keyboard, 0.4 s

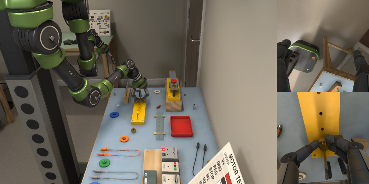R -31 805 1257, -2 100 2, -100 -2 7, 13, tips 0 -15 145, 12 12 146, -12 17 146. L -296 737 1673, -1 100 -1, 96 1 26, 126, tips 0 75 145, 12 -74 147, -12 -74 147. Base. Camera 851, -3 51 86, 100 5 0

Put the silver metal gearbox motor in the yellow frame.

R> f2 x13 thumb 0 -5 1 index 0 3 1 middle 0 4 2
